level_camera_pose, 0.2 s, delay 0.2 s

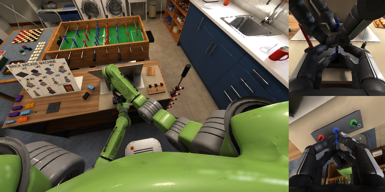R -185 659 383, 1 100 0, 98 -1 -21, 1, tips 19 -9 147, 18 8 147, -18 6 146, -18 -6 146. L -180 716 390, -18 34 92, 98 0 19, 4, tips 19 10 146, 18 -10 146, -18 -5 146, -18 8 146. Base. Camera 1546, 0 87 49, 100 0 0
R454665346501600500598499479001t500500500i500500500m500500500r500500500 L455679347482534592598500519004t500500500i500500500m500500500r500500500 B500500500

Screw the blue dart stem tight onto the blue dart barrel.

R450665349500600500536500407000t500509496i500486493m500489495r500510495 L455679347482534592598500519000t500496499i500507497m500506497r500494498
